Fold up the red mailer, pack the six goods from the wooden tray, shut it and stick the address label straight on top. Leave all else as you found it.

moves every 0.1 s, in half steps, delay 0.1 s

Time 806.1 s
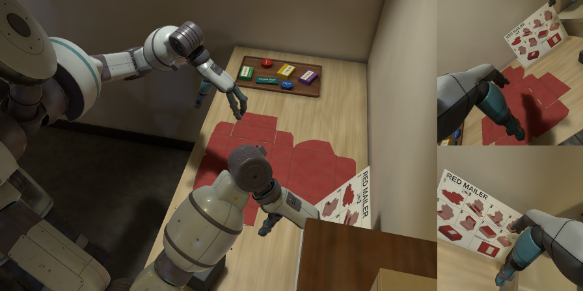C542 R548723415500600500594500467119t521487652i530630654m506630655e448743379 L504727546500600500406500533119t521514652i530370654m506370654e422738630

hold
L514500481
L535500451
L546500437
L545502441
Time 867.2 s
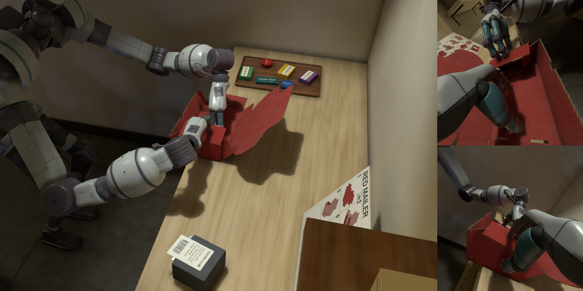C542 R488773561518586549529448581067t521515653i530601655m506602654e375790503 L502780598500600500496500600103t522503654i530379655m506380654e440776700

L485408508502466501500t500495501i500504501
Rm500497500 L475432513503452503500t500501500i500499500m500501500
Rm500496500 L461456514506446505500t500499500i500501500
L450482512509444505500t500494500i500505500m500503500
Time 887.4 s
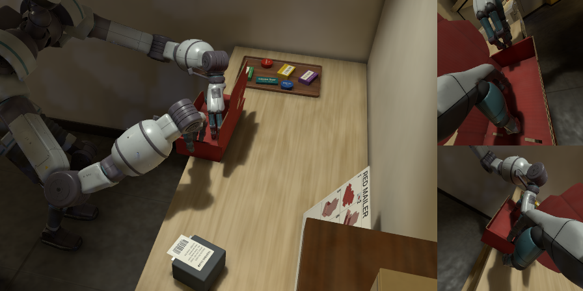C542 R483769553502600504530495595037t522528653i530583653m506587654e386770494 L500788599502600499487501599101t520502654i530382655m505380654e440770713

Ri501521504m500507503 Lm503502501
R507560504i501522503
hold
R507540504t500497501i501527502m500510502 L502520501t506500501m503503502e502496504
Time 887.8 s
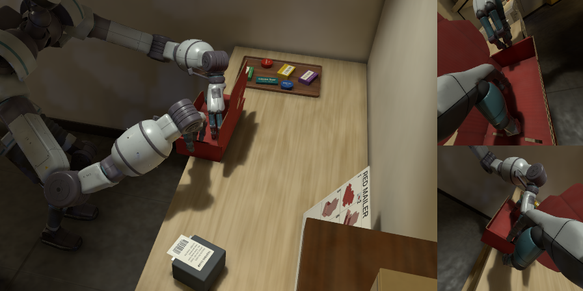C542 R483769552502600505530495595038t522528653i530583655m506588655e386770494 L501789599502600499487501599102t521503652i530382655m506380654e440770713

R506514505489502504500t500493500i501533500m499514501 L502496501
R506486505490504502500t500490500i500538498m499518500 L503458500t504499501m503504501
R503456505493506502500t500489500i500517497m500514499 L500416500t498499500m501504500
R496446499t500489500i499496499m500506498 L492396509502502501500t495499500m498500499
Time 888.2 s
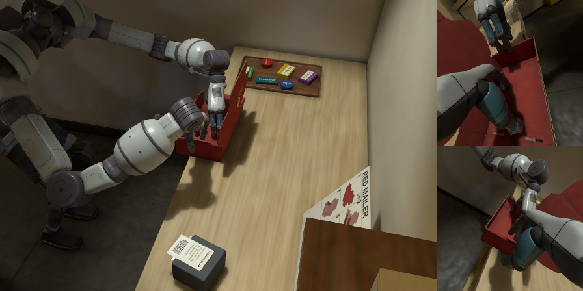C542 R484767553500600501531499595070t521520653i530617654m505604656e389767494 L501783600500600499487501599100t527503653i530382655m508383656e443766713

R494474500t500488500i500491501m500504499 L486408522502504501500
Rt500488500i500496501m500505499 L487422539500506500500m498498499
Rt500488500i500504500m500508500 L484430555499504502500
Rt500490500i500508500m500509500 L478446574496502502500
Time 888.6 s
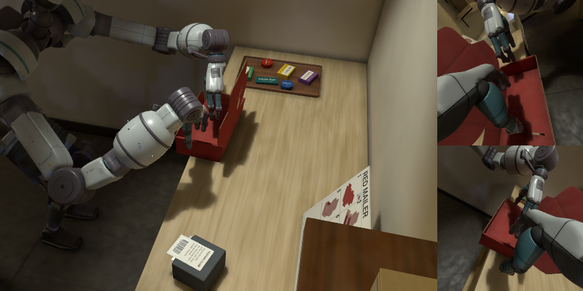C542 R483762553500600500533500595081t521508653i530611655m505609654e390765494 L499766604501600499490501599100t522502653i530382655m506382655e445760715

Ri500506500 L469462587492500501500
R507498525500512500500 L467480596490498499500e450498594
R521498558500526500500 L469490600492498501500
R532498583500536500500 L470494601492498501500
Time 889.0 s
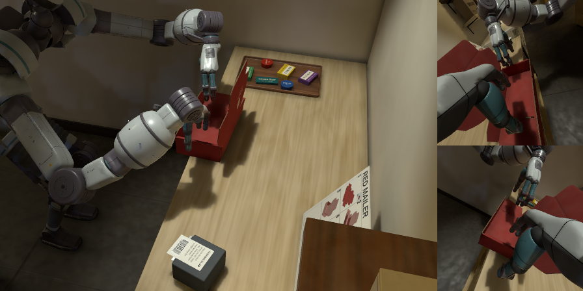C542 R485762556500600500538500592100t521498653i530618655m505618654e391766496 L492756623502600494490507599100t522502653i530382655m506382654e435757736

R538500591500542500500 L470498599490498502500
R538510591498542499500 L472508597496500502500
R535524585498540499500 L474520594502502501500
R524550561500528497500 L478534589506504502500
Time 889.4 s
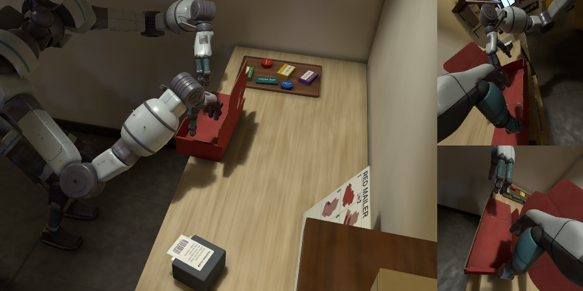C542 R492763575499600499563501577100t521498653i530618655m505618654e398768505 L486756644502599489489511599100t522502653i530382655m506382654e421756754

R512576532501514498500 L479544585513506503500
R503592508 L479548580516508503500
R502594501 L480546572514508502500
R500582500 L487532552510504504500
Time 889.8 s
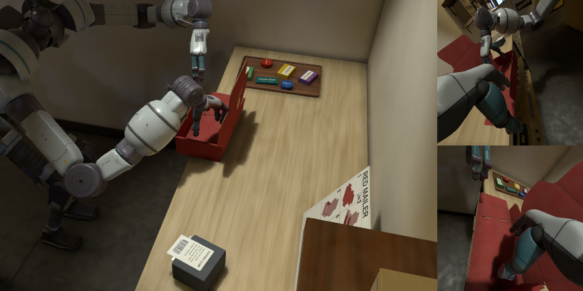C542 R495776581499600500571501571100t521498653i530618655m505618654e395775508 L482764660501600496493504600100t522502653i530382655m506382654e413754763

R499564502 L495514524
R498548499
R500542497
R498538496m500500501
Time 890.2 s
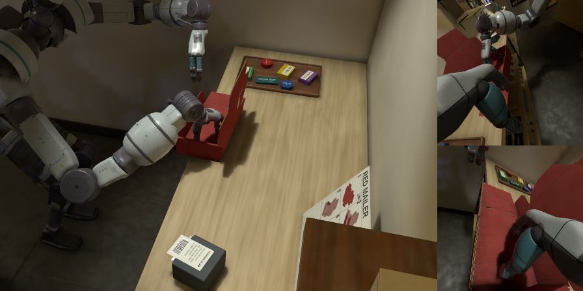C542 R495788581501600501571499571100t521498653i530618655m506618654e390781508 L480768667500600500495500600100t522502653i530382655m506382654e409752767

R500540497
L505504497500500500500
Rm501500502
L504504498
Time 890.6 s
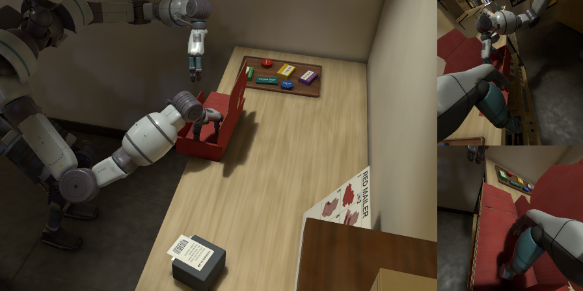C542 R495789581501600500571499571100t521498653i530618655m505618653e390781508 L479768667500600500495500600100t522502653i530382655m506382654e409752767

hold
Ri499500500 L506504500
R498540496500500503500m500500503 L508506499
L510508498
hold
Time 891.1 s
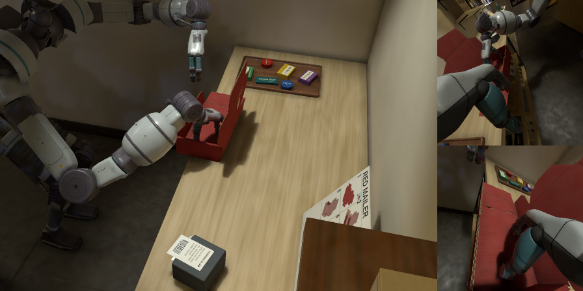C542 R495788581501600500571499570100t521498653i530618655m506618654e390781508 L479768667500600500495500600100t522502653i530382655m506382654e408752767

R500540497t501500501
hold
Rm500501502
Le502510494
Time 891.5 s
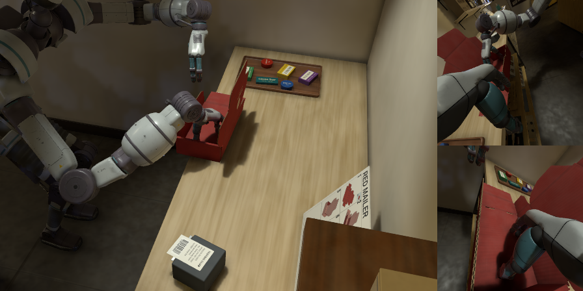C542 R495788581502600500571499570100t521498654i529618655m506617655e390781508 L480768667500600500495500600100t522502653i530382655m506382654e409752767

Rt501499500m500501501 Le503532481
Rt501503500i500497500m500499500 L505504497e505552470
Rt501507501i500495501m500498500 Le506560463
Rt501509501i500494501m500497500 Le505564457
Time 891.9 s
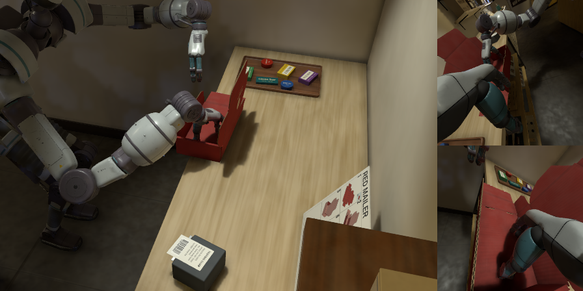C542 R495788581501600500571499570099t521498654i529617655m506618654e390781508 L480768667500600499495501600100t522502653i530382655m506382654e409762762

Rt501508501i500496501m500497501 Le507562453
Rt501506501i500498500m500498501 Le508560448
Rt501505501 Le509560444
Rt501504501 Le510558440
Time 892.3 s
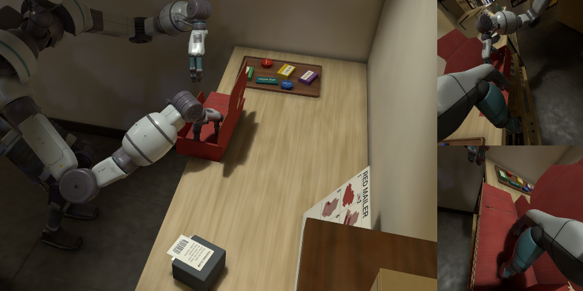C542 R495788581501600500571499571098t521498654i529616655m506618654e390781508 L480768667500600499495501600100t522502653i530382655m506382654e410775751

Ri500499500 Le511554438
Rt501503500m500499501 Le509538453
hold
L504502498
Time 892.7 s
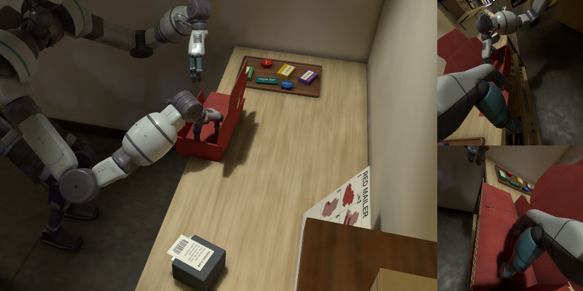C542 R495788581501600500571499571099t521498654i529616655m506618653e390781508 L480768667500600499495501600100t522502653i530382655m506382654e411783742

hold
Rt501502500i501500500
hold
Lt504498501i500497499
Rm500499501 Lt535477501i501488497m500490500
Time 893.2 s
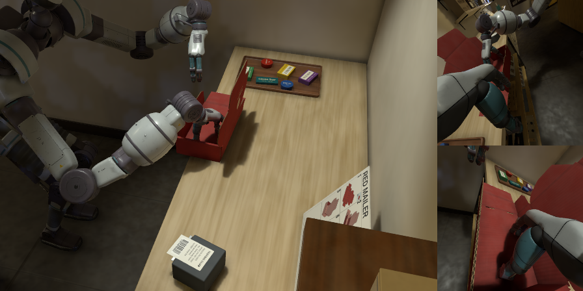C542 R495789581501600500571499571099t521498653i529616655m506618653e390781508 L480768667500600500495500600100t522502653i530382655m506382654e412783742

Lt565444487i504463485m500470497
Lt568414464i506453474m500449488
Lt531400444i506457470m500447478
Lt492419449i504475478m500464479
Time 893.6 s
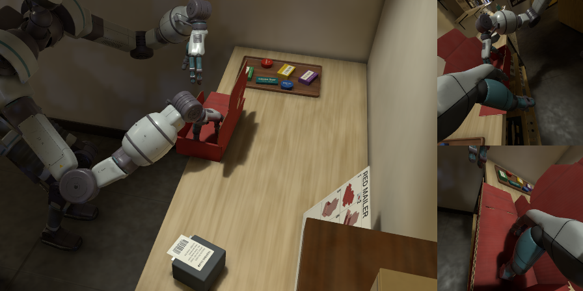C542 R495789581501600500571499571099t521498653i530617655m506618653e390781508 L480768667500600500495500600084t585455644i534349642m506352652e412783742

Lt477453470i502488488
Lt485485492i501498498m501492493
Lt491500505i501508508m500520515
Lt490511515i502521519m501589521
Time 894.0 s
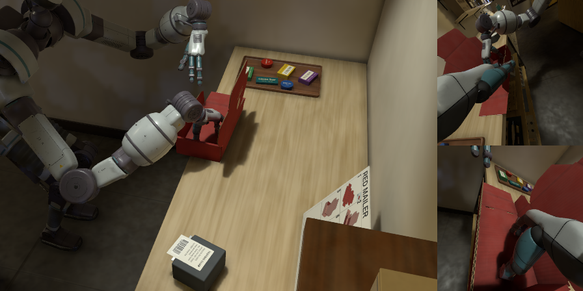C542 R495789581501600500571499571099t521498653i530617655m506618653e390781508 L480768667500600500495500600036t579376594i538324621m506315630e412783742

Lt481519519i503527522m501630480
Lt472522517i502530520m501607435
Lt475516509m501551433
Lt486510503i500513506
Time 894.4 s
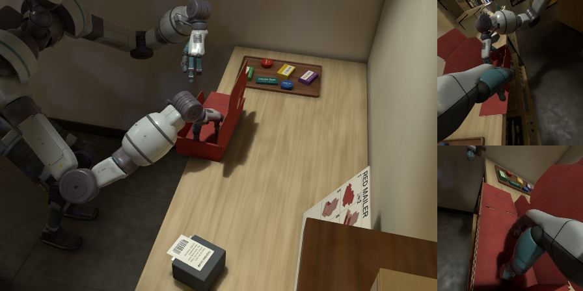C542 R495789581501600500571499571099t521498653i530617655m506618653e390781508 L480768667500600500495500600000t554396615i541355646m507449603e412783742

Lt496504501m500501492
Lt499504501m500499493
L508522494e494496510
Rt500502501i500501500m500500501 L513558482t499502500m500499496e483494522
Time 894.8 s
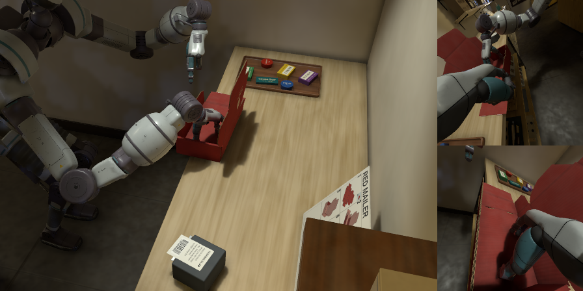C542 R495789581501600500571499571099t521498653i530617655m506618653e390781508 L480768667500600500495500600000t545403617i541364649m507451582e411782743

Rt500501501 L525580474500502500500e485506508
L545576470500506500500
L563556467500510500500
L574532463500516500500
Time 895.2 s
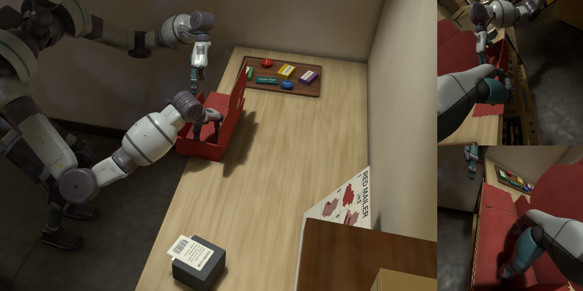C542 R495788581501600500571499570099t521498653i529617655m506618653e390781508 L486783662500600500498500600000t544404617i541364649m507450580e412784740

L578512462498522499500
L578504459498526499500
L573502449501526498500i499500500e569466438
L559502438501526498500e569454448
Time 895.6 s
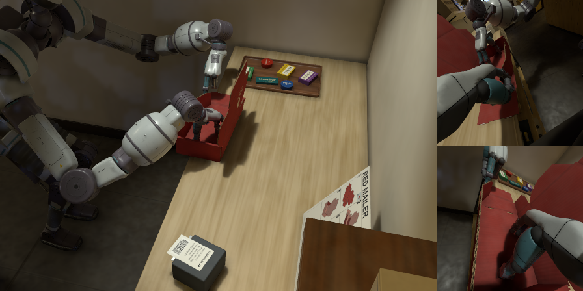C542 R495788581501600500571499570099t521498653i529617655m506618653e390781508 L501785654500600499515501599000t544404617i541364650m507450580e427779727

L544500427501528498500e560460446
L530500420500528500500i498499500e554462446
L513502418500528500500e545464454
L493504423500526500500e531478458
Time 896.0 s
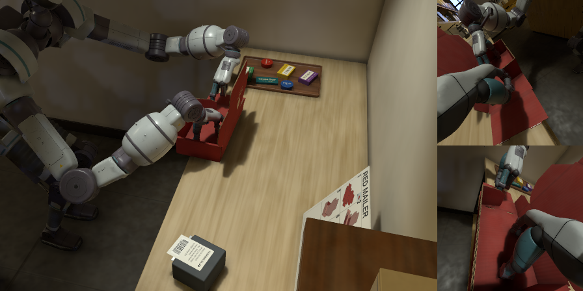C542 R495788581501600500571499570099t521498653i529617655m506618653e390781508 L509784640500600500533500594000t544404617i540365650m507450580e436772719

L475504434498524499500e518490470
L462504446498520499500e510488495
L465504467500514500500i501499499e503490508
L482504484
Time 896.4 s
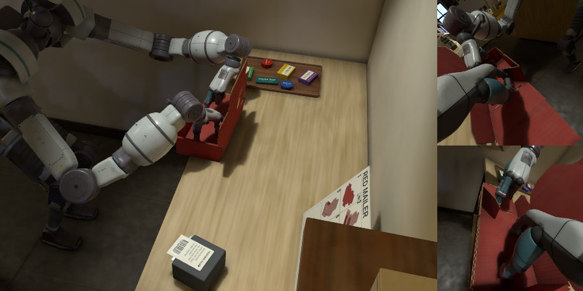C542 R495788581501600500571499570099t521498654i529617655m506618653e391781508 L504784626501600500549500587000t544404617i539365650m507450580e441768713

L510506504499498502500i501498499
L539506526499488502500i501498499
L553506551497482503500
L550508577493478505500
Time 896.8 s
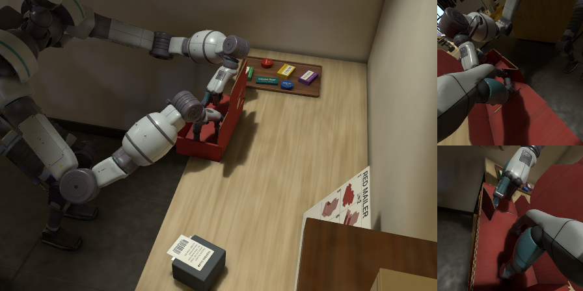C542 R495788581501600500571499570099t521498654i529617655m506618653e391781508 L505784628500600500547500588000t544404617i540363649m507450580e441766716

L541510596490476505500i501500501
L536508602486476504500i500501501
L548506594485480505500
L574510577485486505500
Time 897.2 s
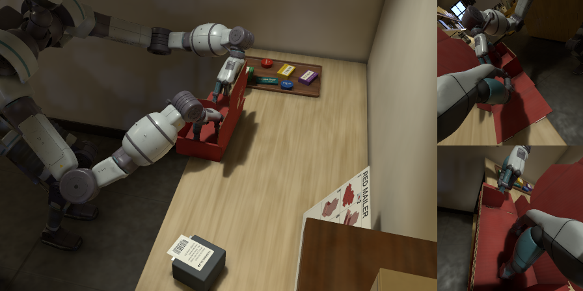C542 R495788581501600500571499570099t521498654i529617655m506618653e390781508 L513785648498600491531509595000t544404617i540363650m507450580e435767727

L597514550485492505500
L609518523486496504500
L609518499489498504500
L599516483493500502500
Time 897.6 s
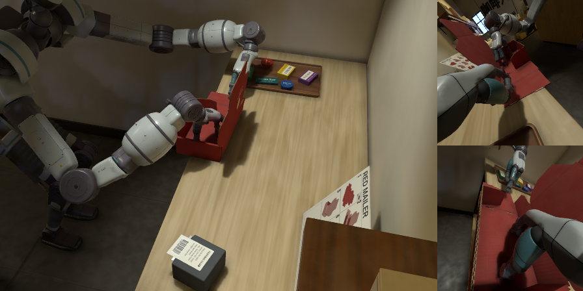C542 R495788581501600500571499570099t520498653i529617655m506618653e390781508 L530786657494598480526521594000t544404617i540364650m507450580e441762721

L587516472497500500500
L556516456500500497500
L523514440
L485512444504498498500e485534508
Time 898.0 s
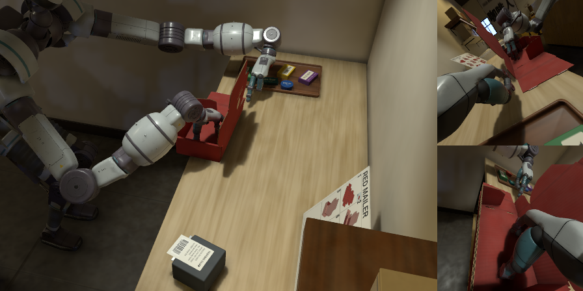C542 R495789581501600500571499571099t521498653i530617655m506618653e391781508 L547789651493596474525527593000t544404617i540364650m507450580e453750700

L455508461504496498500e465560549
L432506484505496497500
L425500498507496498500
L426496491508492499500
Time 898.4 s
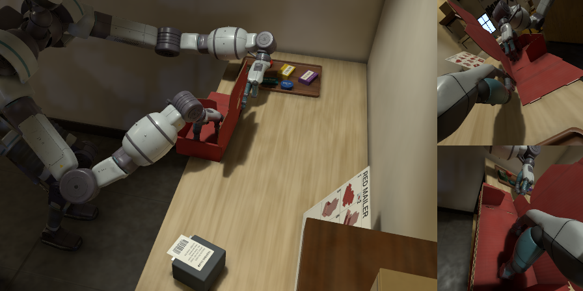C542 R495789581501600500571499571099t521498653i530617655m506618653e390781508 L538790644495597478524523594000t544404617i540364650m507450580e447760709

L429496475508486499500
L433496461510482501500
L440496450510478501500i501499499e465538522
L455496439509472502500
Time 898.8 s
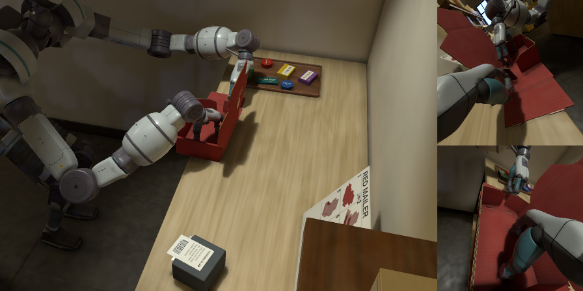C542 R495789581501600500571499570099t521498653i529617655m506618653e390781508 L521788639499599486512514598000t544404617i539365650m507450580e435771722

L468498430507466501500
L486500430504466501500i501498499
L501500435502468501500
L508502457500478500500
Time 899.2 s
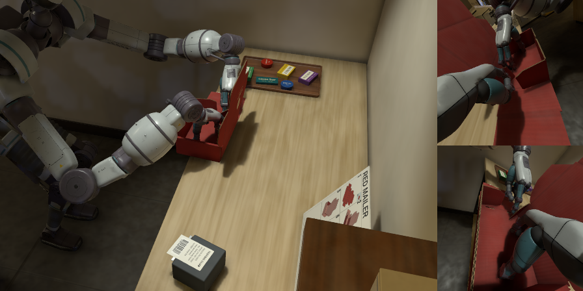C542 R495789581501600500571499570099t521498653i529617655m506618653e390781508 L515786626501600492488509599000t544404617i540365650m507450580e434775720

hold
L499508520496508499500i500499500
L494510553494520500500
L504514581489524501500i500499500
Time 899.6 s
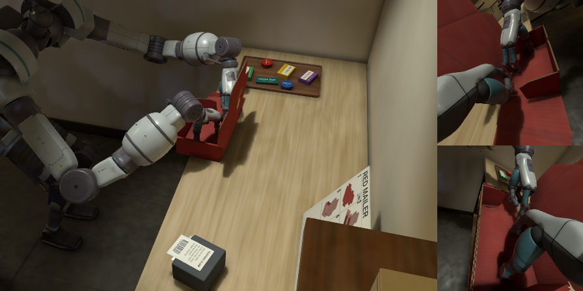C542 R495789581501600500571499571099t521498653i529617655m506618653e390781508 L514787625502600490486510598000t544404617i541363649m507450580e432776722

L518516595482522500500
L523516602476512500500i499500500
L520510602474502499500i499501500
L496502597473496501500
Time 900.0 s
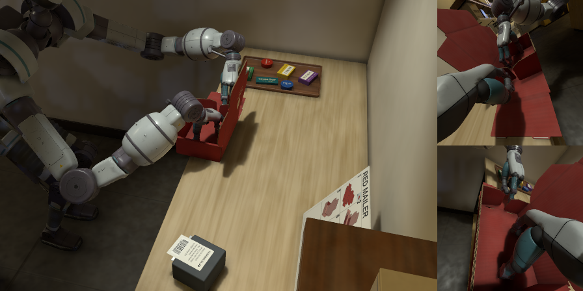C542 R495789581501600500571499570099t521498653i529617655m506618653e390781508 L516788642501598479497521598000t544404617i541363649m507450580e427777730

L468496592473490501500
L454492584474488499500
L453492579476488500500
L470496550483494501500
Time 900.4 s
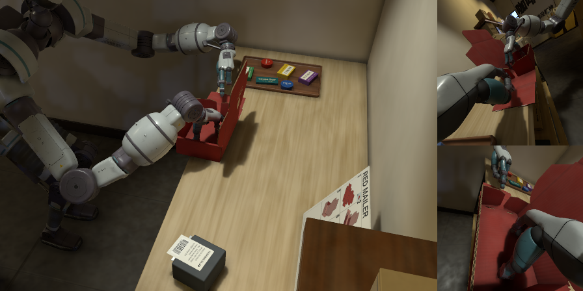C542 R495789581501600500571499570099t521498653i529617655m506618653e390781508 L511786661505592460492540591000t544404617i540364649m507450580e412782743

Rt501501500 L491502519
hold
L505506497502500501500
hold
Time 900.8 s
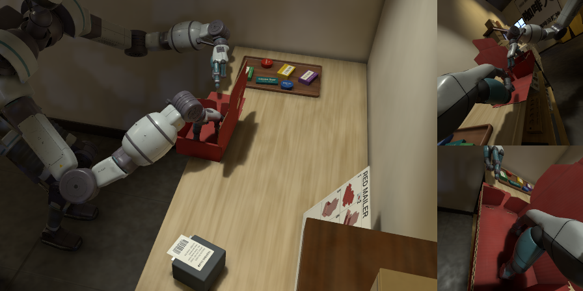C542 R495789581501600500571499571100t521498653i530617655m506618653e390781508 L506785667506588453490547588000t544404617i540364649m507450580e404784748

L502506501
L484522515490496499500e461508524
L461544533476492498500e416532533
L444562547467490495500e385558520
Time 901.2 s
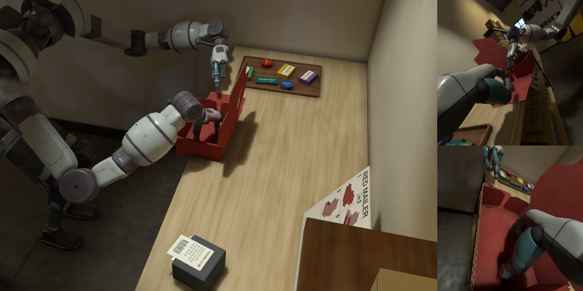C542 R495789581501600500571499571100t521497653i530617655m506618653e390781508 L504787669508586450488551585000t544404617i540364649m507450580e396786752

L440572548463488494500e376574496
L454580534463490494500e397574472
L477586512467494495500
L501584490474498496500
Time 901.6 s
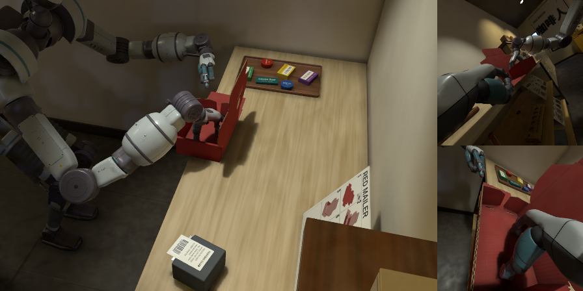C542 R495789581501600500571499570100t521498653i529617655m506619653e390781508 L492801677516569430486572568000t544404617i540364649m507450580e375801747

L514580478479500497500
L528556471486500498500
L542528467
L544488477
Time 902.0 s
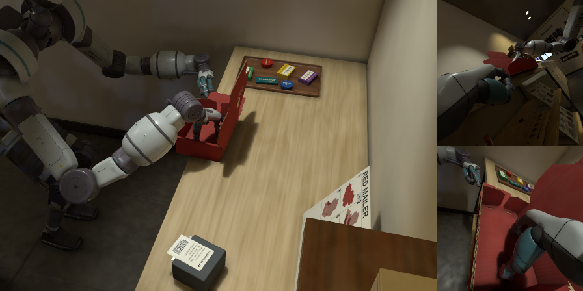C542 R495789581501600500571499571100t521497653i529617655m506618653e390781508 L496814672518558421487581557000t544404617i540364649m507450580e378808735

L535454490504502501500
L523430498510506501500i500500501
L521418494516508503500e544452541
L519418482519510506500e550446543
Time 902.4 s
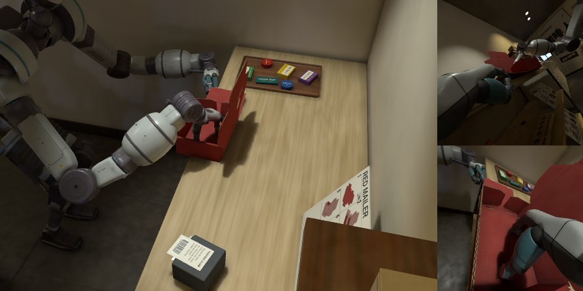C542 R495789581501600500571499570100t520497653i529617655m505618653e390781508 L500804670516561423489579561000t544404617i540364650m507452577e385803739

L511424469519514509500
L501430462519512506500i500498499
L497430458517512504500
L494438449517510502500
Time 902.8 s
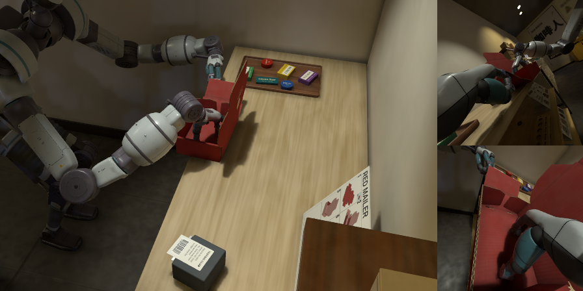C542 R495789581501600500571499571100t521497653i530617655m506618653e390781508 L501787664508572431492569572000t544404617i540365650m507450580e396793744

L493446441517508502500i501498499
L491454431519506503500
L489462427520504501500
L486472424520502501500i501499499
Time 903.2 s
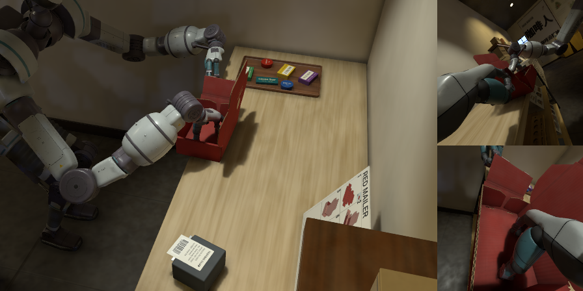C542 R495789581501600500571499571100t521497653i529617655m506618653e390781508 L498776652503581441496559581000t544404617i540364650m507450580e405786745

L486482422520500501500
L486496422520500501500i500499499e540476487
L487510420523500501500e540480482
L489526430523500501500
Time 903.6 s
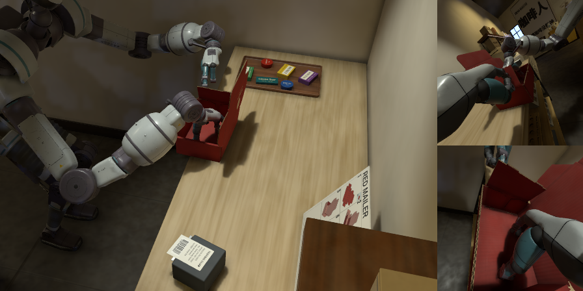C542 R495789581501600500571499571100t521497653i529617655m506618653e390781508 L494773637502589455496545589000t544404617i540365650m507450580e414781742

L493542441526500501500i500499500
L499540465520500501500
L502522486510500501500
L509494511496502499500
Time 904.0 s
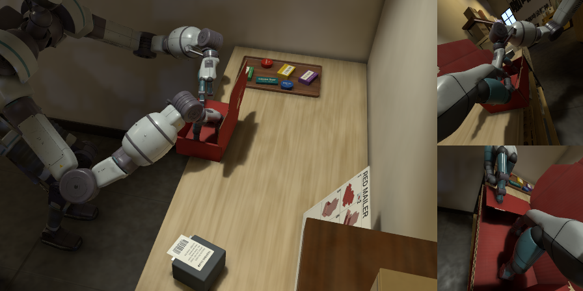C542 R495789581501600500571499571100t521497653i530618655m506618653e390781508 L492778627501595468496532595000t544404617i540362649m507450580e418780738

L518470531484506500500
L525460556479508500500i500502501
L530470576476508500500i500502501
L533482587480506501500i500502501
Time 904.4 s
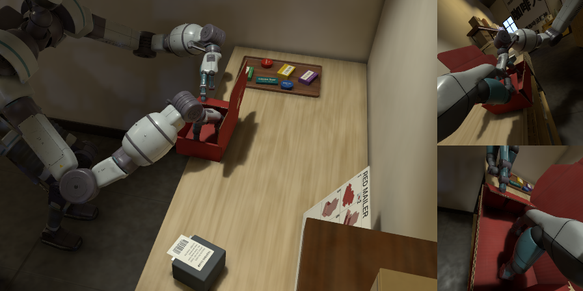C542 R495789581501600500571499571100t521497653i530618655m506618653e390781508 L495772635501590457500543590000t544404617i540363649m507450580e416780741

L533488590489504501500i500502501
L535486588
L537484585502496501500
L541476578507490501500i500499500
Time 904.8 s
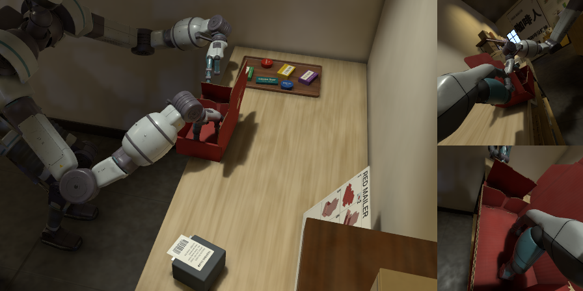C542 R495789581501600500571499571100t521497653i530618655m506618653e390781508 L501768653500587450501550587000t544404617i540365650m507450580e414777746

L542470568513484500500
L532474546510486501500
L517490520504492501500
hold
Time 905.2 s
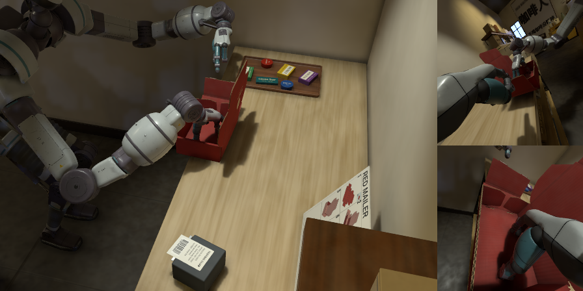C542 R495789581501600500571499571100t521497653i529618655m506618653e390781508 L507762666504589455493545589000t544404617i540364650m507450580e414771750

hold
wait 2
Lt500501501
Lt500510512i498501501m500501507
L505504497502500501500t495538531i495503502m500496534
